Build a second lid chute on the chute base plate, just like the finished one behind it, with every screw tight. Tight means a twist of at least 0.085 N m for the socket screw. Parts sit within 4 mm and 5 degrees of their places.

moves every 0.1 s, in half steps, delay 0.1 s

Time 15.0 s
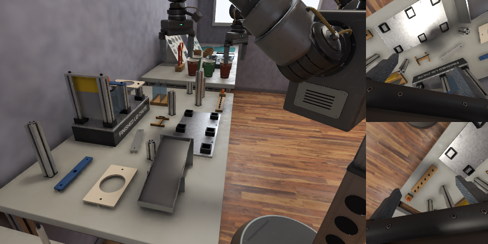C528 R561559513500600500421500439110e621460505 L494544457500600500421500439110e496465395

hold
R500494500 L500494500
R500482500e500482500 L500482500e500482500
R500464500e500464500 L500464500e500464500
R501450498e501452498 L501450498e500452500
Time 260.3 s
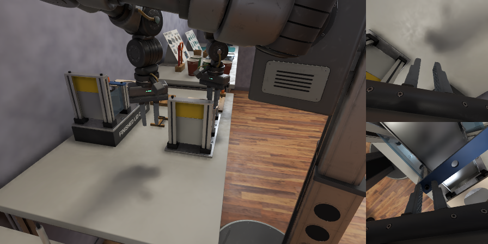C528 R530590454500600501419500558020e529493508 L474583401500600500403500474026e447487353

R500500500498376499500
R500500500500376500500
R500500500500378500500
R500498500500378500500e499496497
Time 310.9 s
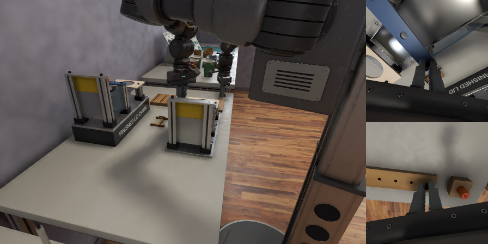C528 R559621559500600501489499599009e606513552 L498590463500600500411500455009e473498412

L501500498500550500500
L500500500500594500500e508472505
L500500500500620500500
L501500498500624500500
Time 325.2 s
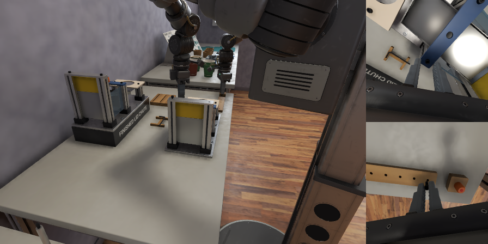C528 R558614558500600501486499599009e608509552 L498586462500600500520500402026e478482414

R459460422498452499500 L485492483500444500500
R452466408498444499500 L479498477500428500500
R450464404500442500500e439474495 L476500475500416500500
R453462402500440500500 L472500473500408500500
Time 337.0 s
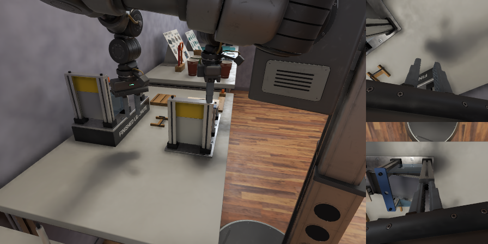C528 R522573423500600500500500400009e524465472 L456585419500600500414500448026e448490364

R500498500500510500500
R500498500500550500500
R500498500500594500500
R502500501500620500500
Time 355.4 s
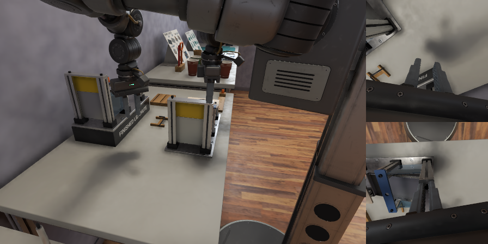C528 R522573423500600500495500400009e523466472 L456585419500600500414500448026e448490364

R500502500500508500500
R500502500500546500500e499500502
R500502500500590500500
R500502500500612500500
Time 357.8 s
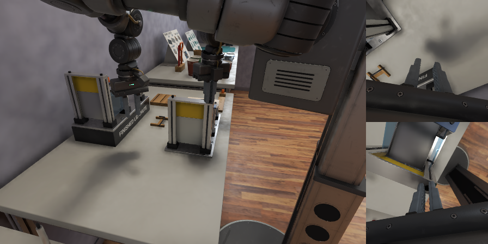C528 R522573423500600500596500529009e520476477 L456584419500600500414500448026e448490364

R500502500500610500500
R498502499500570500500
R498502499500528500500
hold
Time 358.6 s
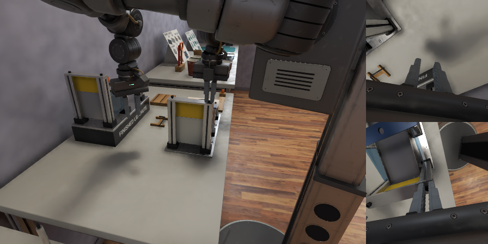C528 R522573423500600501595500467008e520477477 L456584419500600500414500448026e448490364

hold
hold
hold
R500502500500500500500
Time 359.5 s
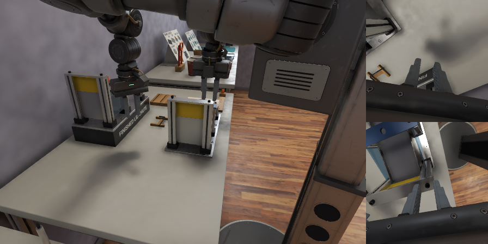C528 R522570423500600500594500467026e521476478 L456585419500600500414500448026e448490364

R504494550500494500500 L539470513500512500500
R506512577500492500500 L555458521500518500500
R507526597500490500500e528514586 L570448528500522500500
R507530604500490500500 L574446528498524499500e522452540
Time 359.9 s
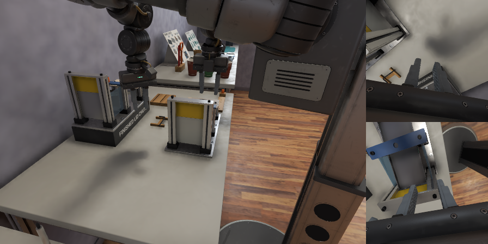C528 R523570435500600500596500471040e524474488 L465578422500600501410500457026e449486367

R508530607500488500500 L572450524498524499500e529440544
R510528604500488500500 L561464520500520500500e529446540
R512530605500488500500 L558478518500518500500
R515530604500488500500 L561486520500520500500
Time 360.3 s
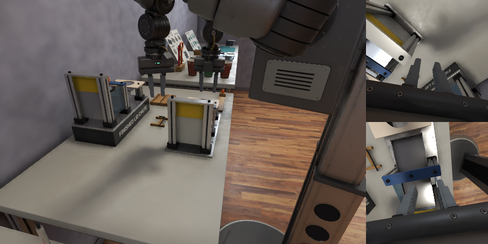C528 R524576457500600500598500479040e533478508 L479569427499600500404499472026e455475375

R516530605500488500500 L558490520498520499500
R518532606502488501500 L546494517498514499500
R521532606503490499500 L528498508501508498500
R520530603503490499500e577522565 L511500502
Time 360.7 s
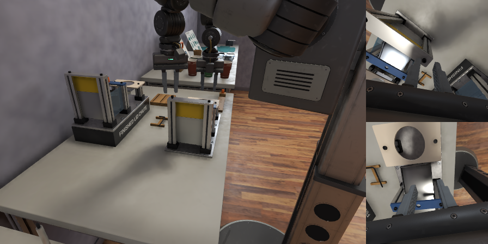C528 R528583479500600500599500488040e547485527 L489567431499600499401499483026e459473383

R520528603500488500500e586518562 L501500498
R523530602500488500500e586520555
R527530603500488500500
R530530602502488501500
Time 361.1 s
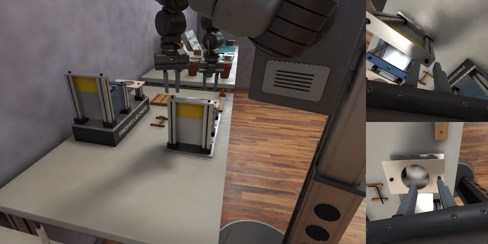C528 R533589500500600500600500496040e565490540 L490567430500600500401500484026e459473384

R530530602502488501500
R530532602502488501500
R531530600500488500500e575518524
R535530598500488500500e571522519
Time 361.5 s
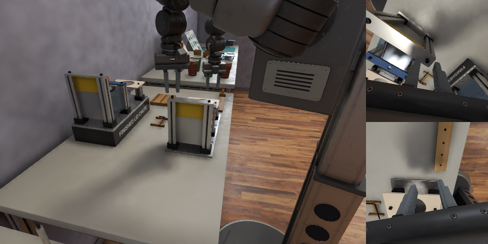C528 R539595521500600500600500505040e582495548 L490567431500600500401500484026e459473384

R538530600502488501500e570528516
R539530598502488501500e562528511
R539530598502488501500
R542530595500488500500
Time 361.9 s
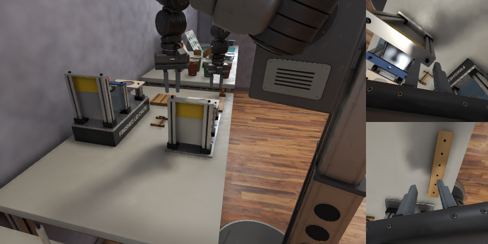C528 R547602542500600500599500514040e597500551 L490567431500600500401500484026e459473384

R543528596500490500500e544526505
R546530596503490499500
R547530594502488501500
R544526587502488501500
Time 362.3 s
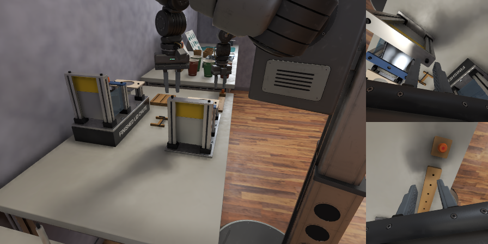C528 R556608562500600500598500521040e606505552 L490567431500600500401500484026e459473384

R536522570502492501500
R523516550502494501500
R513510527
R504504512
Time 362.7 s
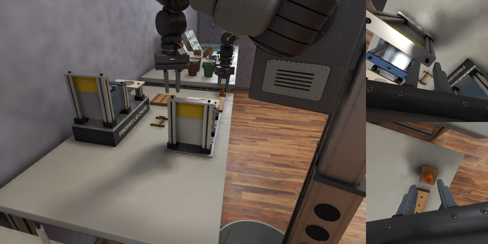C528 R563612575500600500596500527040e608508552 L490567431500600500401500484026e459473384

hold
hold
R501516498501500498500 L500502500499492502500
R503534499 L500504500499484502500
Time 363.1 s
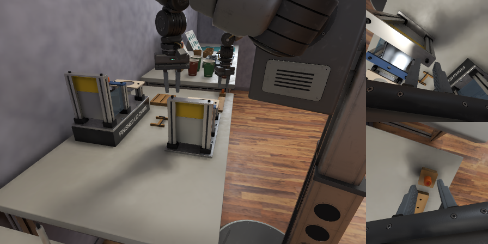C528 R563613576500600500596500527040e608508552 L490567431500600500401500483026e459473384

R503542499 L500508500500474500500
R500536500500500500460 L499510502500468500500
R500520500 L500512500500468500500
L500512500500476500500
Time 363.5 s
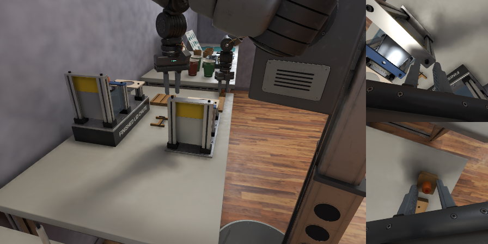C528 R563621576501600500596499527031e605512552 L490569431499600500406499465026e459475385

L500514500500486500500
L500516500
L501512498
hold
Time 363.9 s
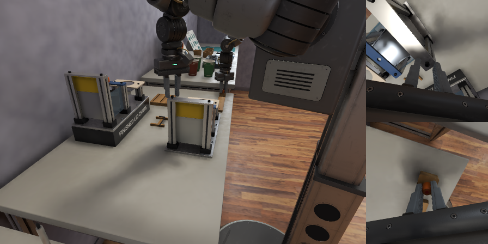C528 R563621576500600500596500527017e605513552 L490572431499600500410499457026e458477386

hold
L500500500500500500474
hold
hold
hold
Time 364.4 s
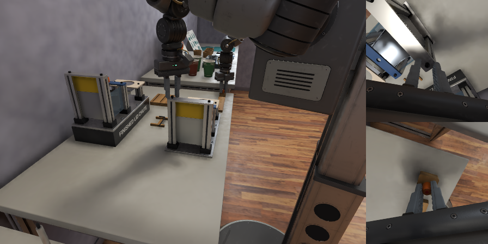C528 R563621576500600500596500527017e605513552 L490572431500600499410499457017e458478386

hold
hold
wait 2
L500500500500550500500e504488500
L500500500500598500500
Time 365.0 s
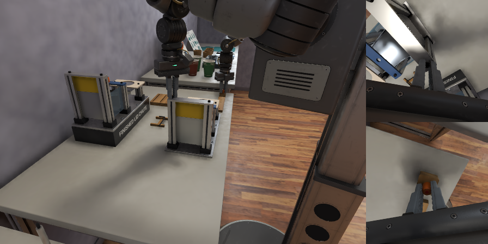C528 R563621576500600500596500527017e605513552 L490572431500600499409499459009e458478386

L501500498500622500500
L501500498498624499500e503490502
L500500500498626499500
L500500500500624500500e506482502
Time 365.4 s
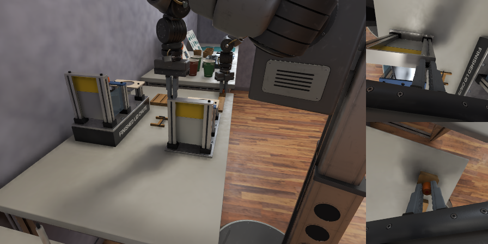C528 R563621576500600500596500527017e605513552 L490572431500600499410500543009e459475386

L500500500500624500500
L500500500498624499500
L500498500498624499500
L498498499500624500500e507484500
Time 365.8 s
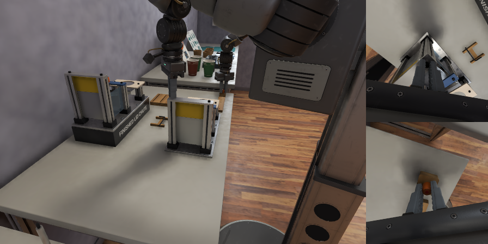C528 R563621576500600500596500527017e605513552 L490572431500600499477501597009e460473387

L501498498501622498500
L501498498500624500500
L500498500500624500500e508482503
L500498500500626500500
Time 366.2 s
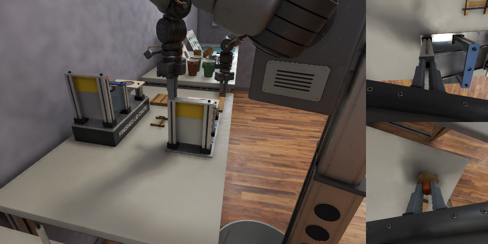C528 R563621576500600500596500527017e605513552 L490572431500600500560500580009e462471387

L500498500500624500500
L500498500500622500500
L500498500498624499500e510484504
L500498500498624499500
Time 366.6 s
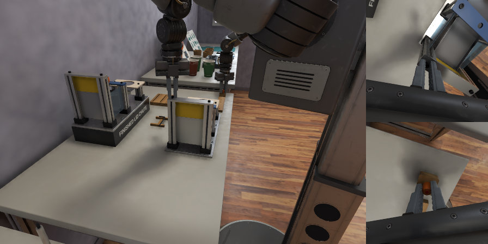C528 R563621576500600500596500527017e605513552 L490572431500600500600500503009e463468388

L500498500500624500500
L500498500500624500500e508486503
L499498497500624500500
L501498498499624497500e510484504
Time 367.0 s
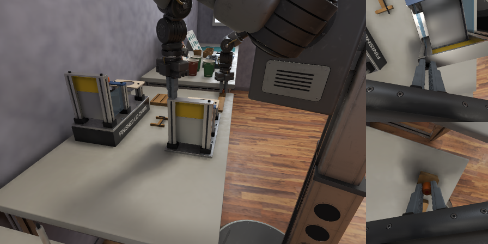C528 R563621576500600500596500527017e605513552 L490572431499600499566500424009e465465389

L500498500498624499500
L500498500500624500500
L500498500500626500500
L501498498498616499500e511486505
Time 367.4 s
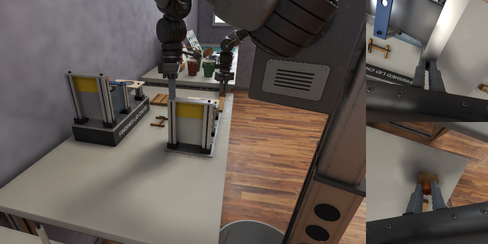C528 R563621576500600500596500527017e605513552 L490572431500600500483500402009e467463389

L501498498498574499500
L501498498500528500500
L500498500500506500500
hold
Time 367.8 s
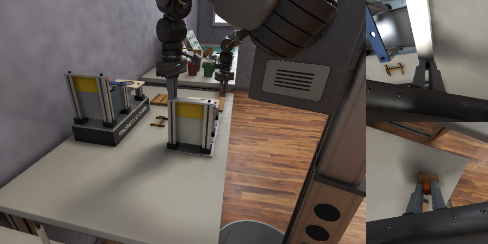C528 R563621576500600500596500527017e605513552 L490572431500600500442499419009e468461390

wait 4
L501496498
hold
hold
hold
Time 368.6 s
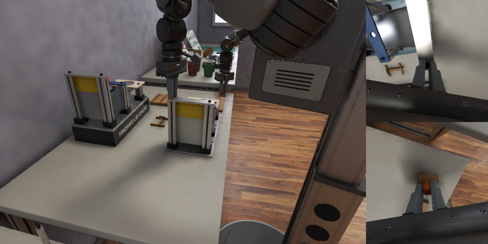C528 R563621576500600500596500527017e605513552 L490572431500600499442499419009e468461390

L500500500500452500511
L500500500502402501500
L500500500502378501500e492510495
L499500497500376500500
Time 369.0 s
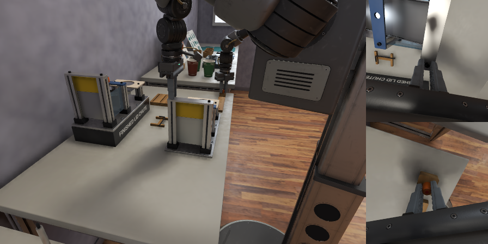C528 R563621576500600500596500527017e605513552 L490572431499600500482500402019e467462390

L501500498500378500500
L500500500500376500500e490508494
L500500500502376501500
L500500500502376501500
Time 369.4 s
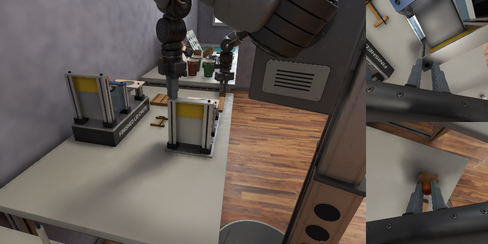C528 R563621576500600500596500527017e605513552 L490572431500600500565500424020e465465389

L501500498500378500500e490510494
L498500499500376500500
L500500500500376500500
L502500501502376501500e494510498
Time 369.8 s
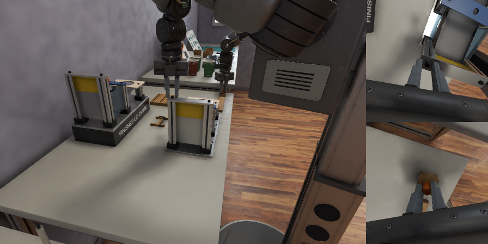C528 R563621576500600500596500527017e605513552 L490572431500600500600500502020e464467388

L500500500500376500500
L501500498500378500500
L501500498500376500500e495510497
L500500500500376500500
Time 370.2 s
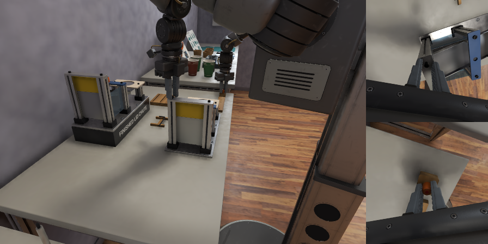C528 R563621576500600500596500527017e605513552 L490572431500600500562500578020e462470387

L500500500500376500500
L498500499500378500500e496512500
L501500498500378500500
L501500498500376500500
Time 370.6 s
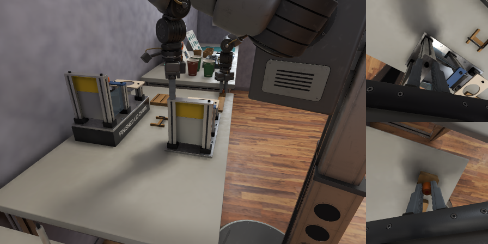C528 R563621576500600500596500527017e605513552 L490572431500600500479500598020e461472386

L501500498500376500500e497510501
L500500500500378500500
L500500500500378500500
L500500500500378500500
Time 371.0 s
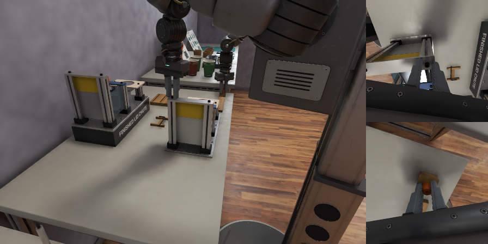C528 R563621576500600500596500527017e605513552 L490572431500600500411500546020e460474386

L498500499500376500500e499510502
L500500500500384500480
L500500500500426500500
L500500500500470500500
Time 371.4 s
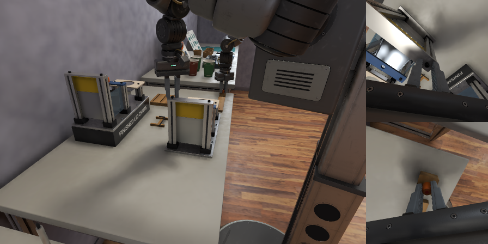C528 R563621576500600500596500527017e605513552 L490572431500600500406500465017e459477386

hold
L501500498500508500500
L501500498500550500500
L500500500500594500500e506486502
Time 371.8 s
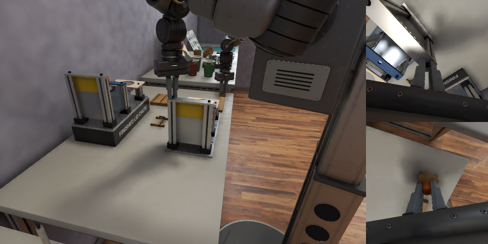C528 R563621576500600500596500527017e605513552 L490572431500600500406500465009e458477386

L500500500500618500500
L501498498500624500500
L500498500500626500500
L500500500500624500500e507484504
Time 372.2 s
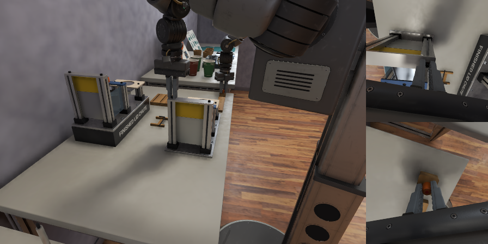C528 R563621576500600500596500527017e605513552 L490572431500600500411500546009e459475386

L500498500500624500500
L501498498500626500500
L500498500500626500500
L500498500500624500500e510484504
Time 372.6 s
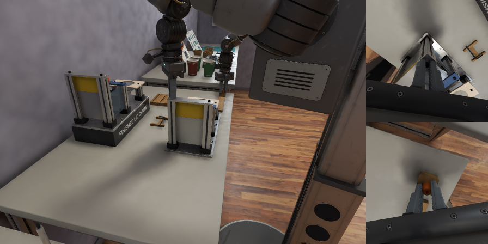C528 R563621576500600500596500527017e605513552 L490572431500600500480500598009e460473386

L500498500500624500500
L501498498500624500500
L498498499500624500500e508486503
L498498499500624500500
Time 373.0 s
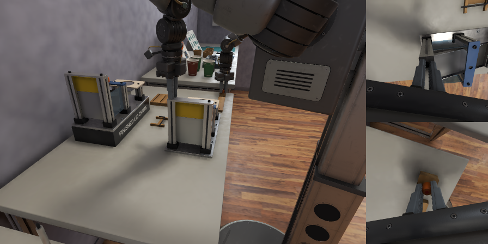C528 R563621576500600500596500527017e605513552 L490572431500600500564500577009e462470387

L500498500500624500500
L501498498500624500500e508486503
L500498500500624500500
L500498500500624500500
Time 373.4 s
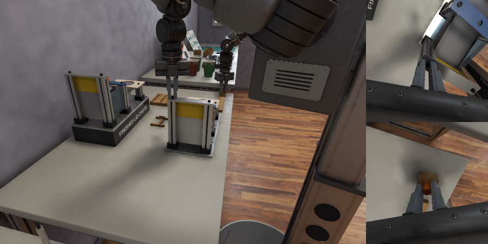C528 R563621576500600500596500527017e605513552 L490572431500600500600500499009e463468388

L500498500500624500500e510486504
L500498500500624500500
L501498498500624500500
L501498498500624500500e510486504
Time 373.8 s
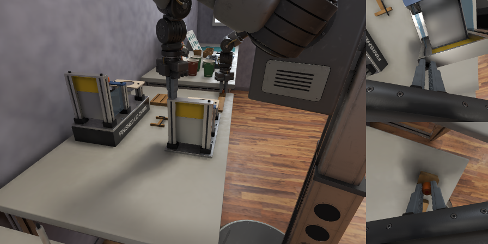C528 R563621576500600500596500527017e605513552 L490572431500600500562500422009e465465388

L500498500500624500500
L500498500500624500500
L500498500500624500500e511486505
L500498500498616499500
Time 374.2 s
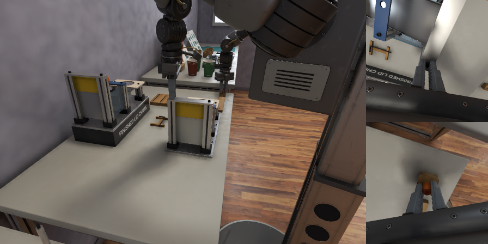C528 R563621576500600500596500527017e605513552 L490572431500600500480500402009e466463389

L501498498500576500500
L501498498500530500500
hold
hold
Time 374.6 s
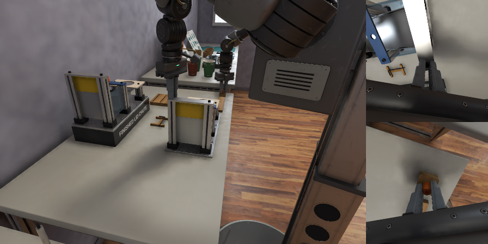C528 R563621576500600500596500527017e605513552 L490572431500600500438500421009e468461390

L500498500500450500511
L500500500500400500500e494508498
L500500500500376500500
L501500498500376500500
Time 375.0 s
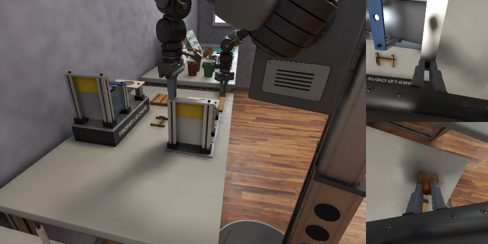C528 R563621576500600500596500527017e605513552 L490572431500600500479500402018e467462390

L501500498500376500500e492512495
L500500500500376500500
L500500500500376500500
L500500500500376500500e492510497
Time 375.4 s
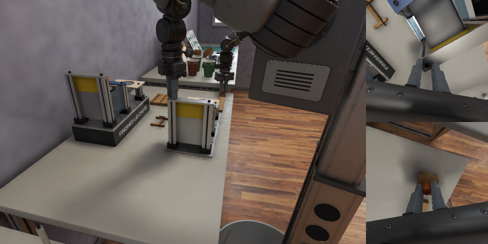C528 R563621576500600500596500527017e605513552 L490572431500600500562500422020e465465389

L498500499502376501500
L498500499501376503500
L501500498500376500500e495512497
L502500501500376500500
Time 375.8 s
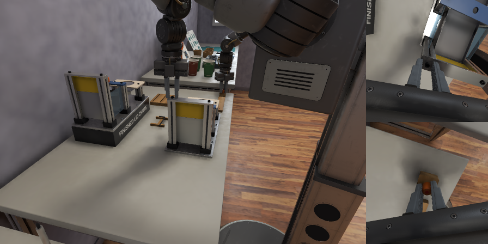C528 R563621576500600500596500527017e605513552 L490572431500600500600500500020e463467388

L500500500500376500500
L500498500500376500500e494510498
L499500497500376500500
L501500498500376500500
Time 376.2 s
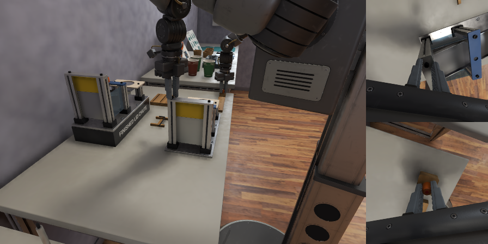C528 R563621576500600500596500527017e605513552 L490572431500600500564500577020e462470387

L501500498500376500500e495508497
L500500500500376500500
L500500500500376500500
L500500500500376500500
